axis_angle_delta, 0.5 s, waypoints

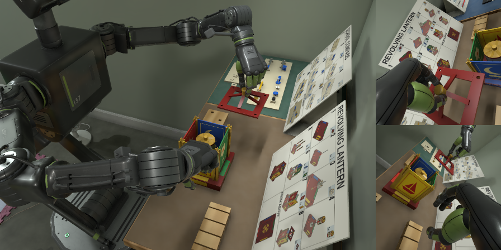R 577 -208 986, 12 20 -97, 4 98 21, 41, tips 15 19 124, 24 75 126, 7 75 125, -10 40 66, -22 39 60. L 599 152 996, 3 -4 -100, -67 74 -5, 3, tips 15 -34 124, 16 -60 126, 6 -45 63, -10 -43 56, -22 -42 51. Base. Camera 747 -643 1540, -30 70 -65, 92 38 -2

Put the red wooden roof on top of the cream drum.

right position: 0.0 0.0 0.0; gripper: 4.1; thumb: 0.0 0.0 0.0; index: 0.0 0.0 0.0; middle: 0.0 0.0 0.0; ring: 0.0 0.0 0.0; little: 0.0 0.0 0.0
left position: -5.2 -12.4 1.1; rotation: -0.05 -0.02 1.00 2.8; gripper: 0.0; thumb: 0.2 -0.9 -0.3; index: 0.1 1.1 -0.3; middle: 0.0 0.1 0.0; ring: 0.0 0.1 0.0; little: 0.1 0.0 0.0
base: 0.0 0.0 0.0
